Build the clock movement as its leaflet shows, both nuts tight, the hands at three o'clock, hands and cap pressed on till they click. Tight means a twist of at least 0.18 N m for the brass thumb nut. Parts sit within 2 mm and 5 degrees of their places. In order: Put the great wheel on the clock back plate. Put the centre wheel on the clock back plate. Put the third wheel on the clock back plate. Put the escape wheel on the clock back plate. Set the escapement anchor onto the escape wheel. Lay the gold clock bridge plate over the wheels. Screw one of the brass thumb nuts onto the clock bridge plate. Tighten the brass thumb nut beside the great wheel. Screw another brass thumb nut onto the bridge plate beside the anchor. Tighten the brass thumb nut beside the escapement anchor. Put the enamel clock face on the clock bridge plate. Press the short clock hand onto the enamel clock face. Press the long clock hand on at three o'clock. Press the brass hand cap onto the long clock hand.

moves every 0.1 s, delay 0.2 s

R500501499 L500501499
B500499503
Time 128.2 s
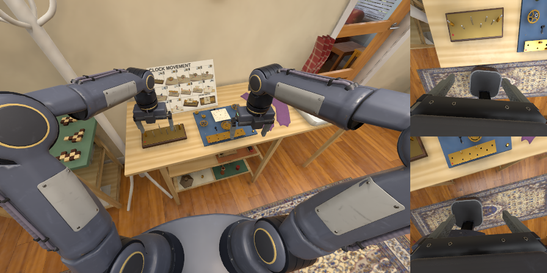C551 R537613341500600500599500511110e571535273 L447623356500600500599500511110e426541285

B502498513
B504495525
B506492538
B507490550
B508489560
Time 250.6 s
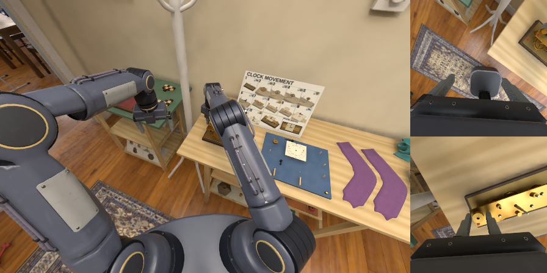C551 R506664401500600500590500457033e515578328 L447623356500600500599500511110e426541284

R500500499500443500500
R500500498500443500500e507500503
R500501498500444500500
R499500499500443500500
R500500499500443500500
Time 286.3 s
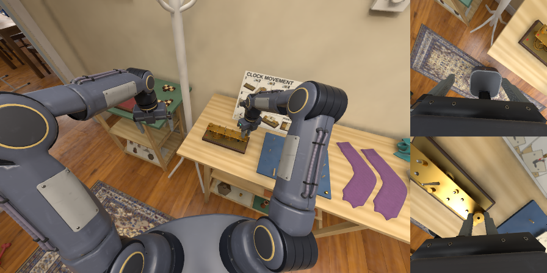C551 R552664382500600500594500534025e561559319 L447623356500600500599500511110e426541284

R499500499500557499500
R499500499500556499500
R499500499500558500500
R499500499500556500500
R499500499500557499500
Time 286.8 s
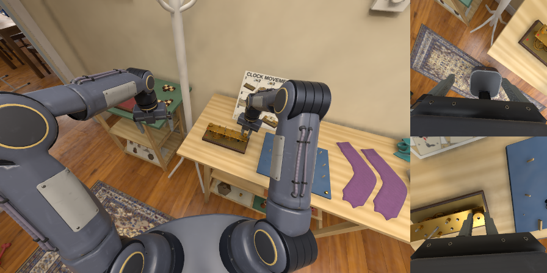C551 R552664382500600500571500430025e550557320 L447623356500600500599500511110e426541284

R499500499500557499500
R499500499500556500500
R499500499500558500500
R499500499500557499500
R499500499500557499500
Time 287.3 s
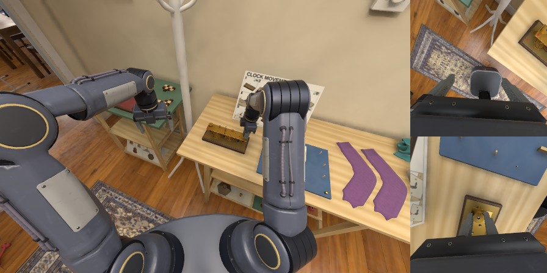C551 R551664382500600500486500401025e542558320 L447623356500600500599500511110e426541284

R499500499500557500500
R499500499501556500500
R499500499500556499500
R499500499500556499500
R499500499500552499515
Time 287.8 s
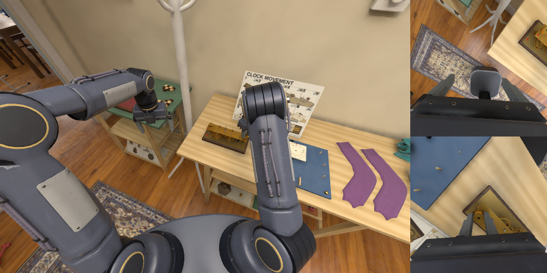C551 R551664382500600500404500471025e529561321 L447623356500600500599500511110e426541284

R499500499501534499508
Re490505501
R499500499500502500500
hold
hold
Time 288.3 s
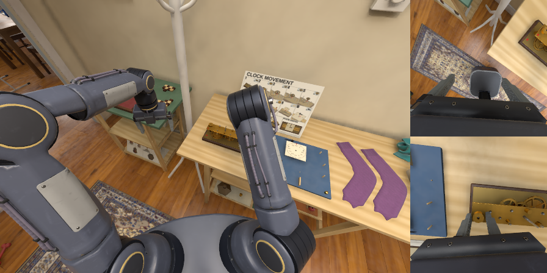C551 R551664382500600500402500522040e523564322 L447623356500600500599500511110e426541284

hold
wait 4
R500501498
hold
hold
hold
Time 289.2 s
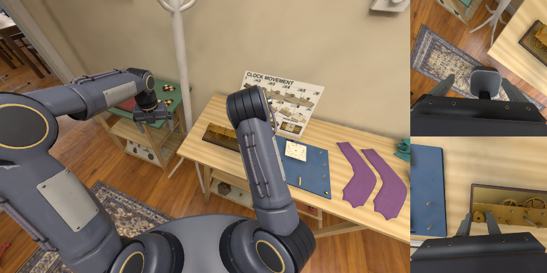C551 R552664382500600500402500521033e523564322 L447624356500600500599500511110e426541284

R500500499500477500500
R500500499500454500500
R500500499500444500500
R499500499500444500500
R499500499500444500500
R500500499501443500500
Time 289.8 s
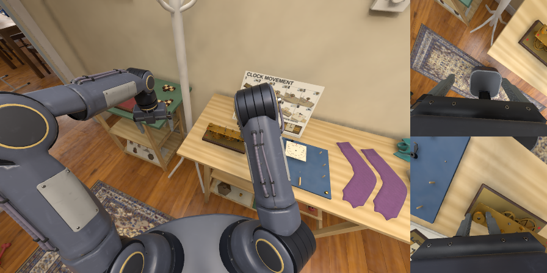C551 R552664382500600499408500460033e530560321 L447624356500600500599500511110e426541284

R500500499500444500500
R500500499500444500500
R499500499500443500500
R499501499500444500500
R499500499500443500500
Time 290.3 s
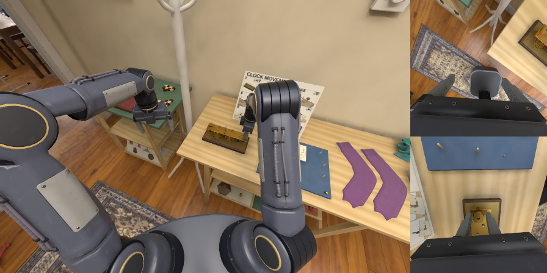C551 R552664382500600500487500401033e541558320 L447624356500600500599500511110e426541284

R500500499500444500500
R500500499500444500500
R499501499499444500500
R499501499499443500500
R499500499500444500500
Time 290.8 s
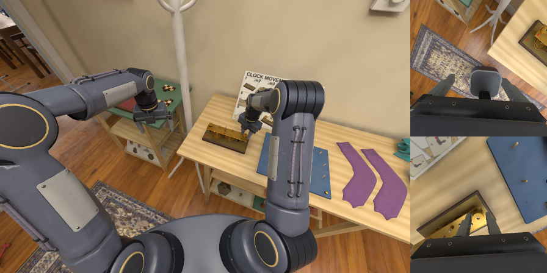C551 R552664382500600500579500438033e551557320 L447624356500600500599500511110e426541284

R499500499500443500500
R499500499500444500500
R500500499500442500500
R500500499500443500500
R499500499500444500500
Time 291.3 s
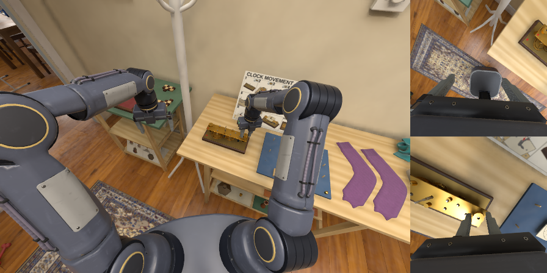C551 R552664382500600500597500525033e559558320 L447624356500600500599500511110e426541284

R499500499500443500500
R499500499500443500500
R499501499500443500500
R499501499500444500500
R500500499500444500500
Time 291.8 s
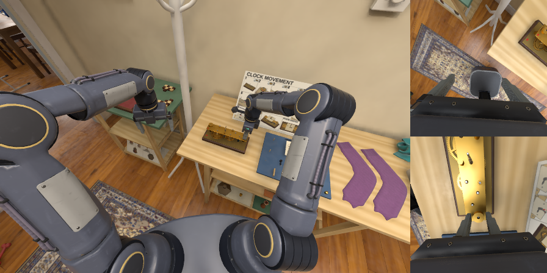C551 R552664382500600500517500599033e569562319 L447624356500600500599500511110e426541284

R499500499500443500500
R499500499500444500500
R499500499500443500500
R499500499500443500500
R499501498500443500500
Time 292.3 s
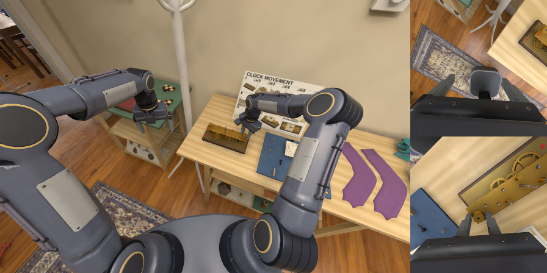C551 R552664382500600500425501566033e576565319 L447624356500600500599500511110e426541284

R499501498500448500467
R499500499500466500500
R499500499500487500500
hold
hold
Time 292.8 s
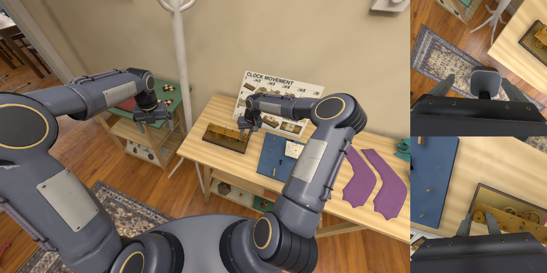C551 R552664382501600500400501492033e580568319 L447624356500600500599500511110e426541284

hold
hold
R500500499500522500500
R500500499500544500500
R500500499500554500500
R500500499500554500500
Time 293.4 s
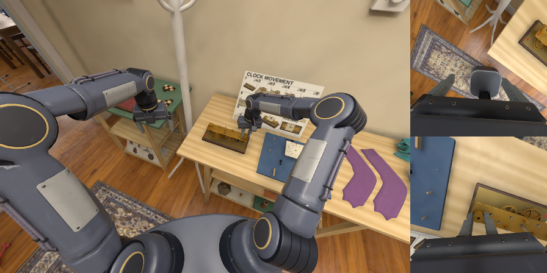C551 R552664382500600500402500520024e578567319 L447624356500600500599500511110e426541284

R500500499500554500500
R500501499500553499500
R500501499500554499500
R500501499500555499500
R500501499500554499500
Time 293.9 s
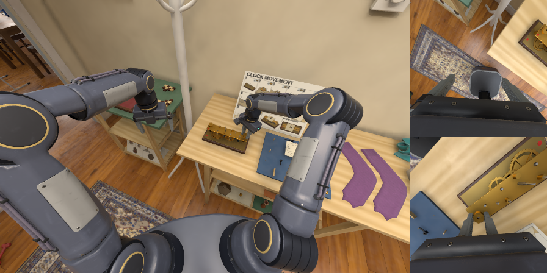C551 R552664382500600500461500592024e572563319 L447623356500600500599500511110e426541284

R500500499500553499500
R500500499500554500500
R501500499500554500500
R501500499500555499500
R501501499500555499500
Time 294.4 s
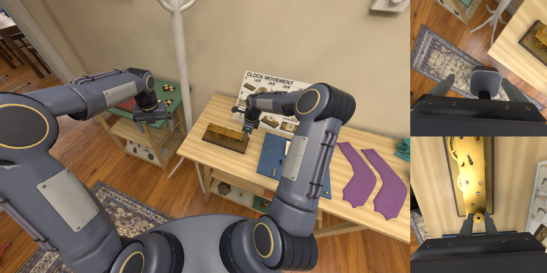C551 R552664382499600500555500584024e565560319 L447624356500600500599500511110e426541284

R500501499500554499500
R500501499500553500500
R500500499500554500500
R500500499500553499500
R500500499500555499500
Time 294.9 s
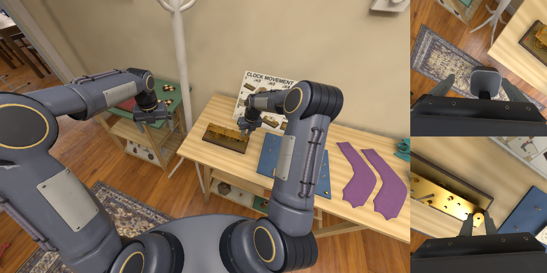C551 R552664382500600500600500501024e557558320 L447624356500600500599500511110e426541284

R500500499500554499500
R500500499500554500500
R500500499500553500500
R500500499500554499500
R500500499500554499500
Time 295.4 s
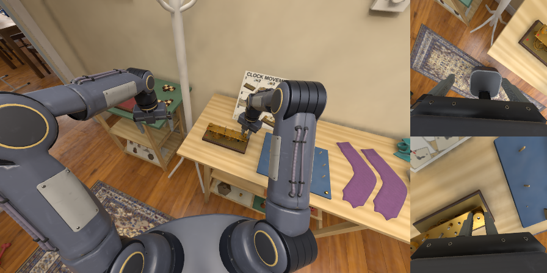C551 R552664382499600500556500417024e548557320 L447624356500600500599500511110e426541284

R499500499500554499500
R499500499500554499500
R499500499500553499500
R499500499500553500500
R500500499500547500500
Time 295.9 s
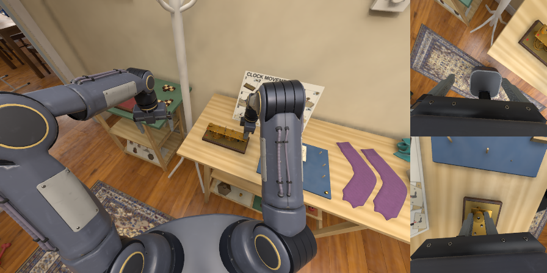C551 R552664382500600500473500404024e540558320 L447623356500600500599500511110e426541284

R500501499500539500500
R499501499500535499500
R499501499500534499500
R499500499500535500500
R499500499500533500500
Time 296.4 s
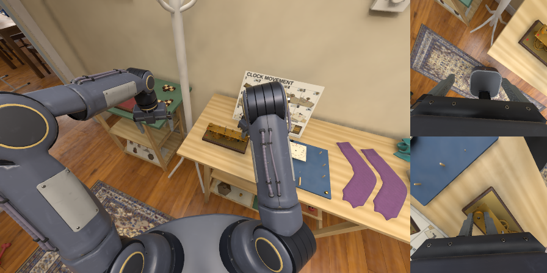C551 R552664382500600500414500450024e532560321 L447624356500600500599500511110e426541284

R500500499500521500500
hold
hold
R499500498500501500514
R499500498500501500509
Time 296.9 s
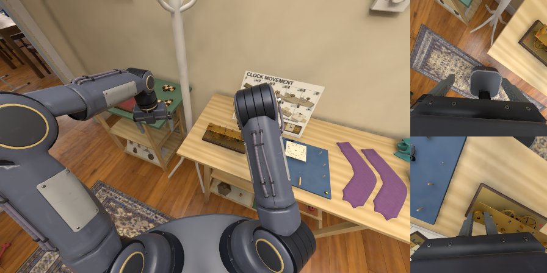C551 R552664382500600500401500484025e528562321 L447624356500600500599500511110e426541284

hold
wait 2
R499501499
R499500499
R500493499
R500485499
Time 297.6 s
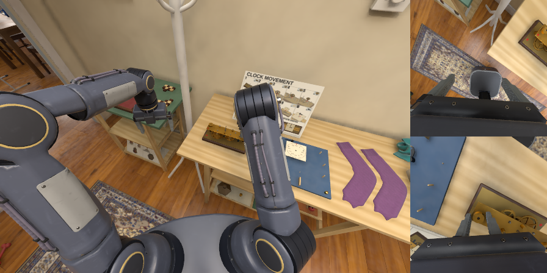C551 R552664382500600500401500484034e527562321 L447624356500600500599500511110e426541284

R505474498501495499500
R511467496500487499540
R521472493500476500540
R530483491500467500540
R537493489500460500540
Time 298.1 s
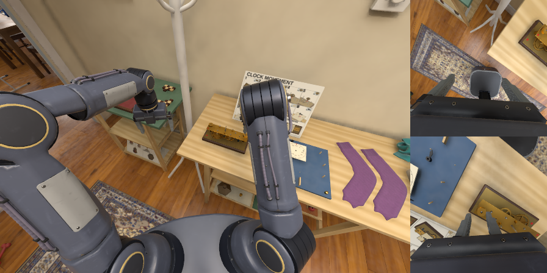C551 R556652381500600500406500467034e532555316 L447624356500600500599500511110e426541284

R540497490500457500540
R541499489500455500540
R540500489500455500535
R540500489500455500500
R540500490500455500500
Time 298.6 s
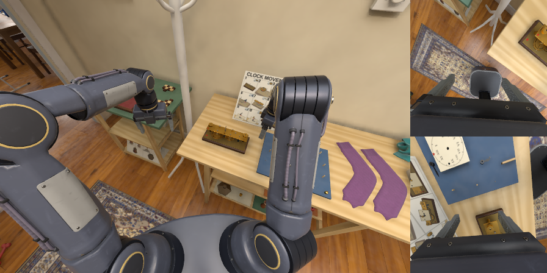C551 R575650376500600500448500415097e546551314 L447624356500600500599500511110e426541284

R541501490500455500500
R540503489500456499500
R541509489500455499500
R540516491500455500500
R540527491500456500500
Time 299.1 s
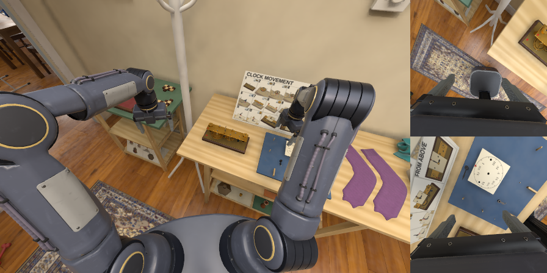C551 R599651371500600500534500406110e567552311 L447624356500600500599500511110e426541284

R539535491500456500500
R535539491500461500500
R528537493500469499500
R518528494500479499500
R509517496501489500500
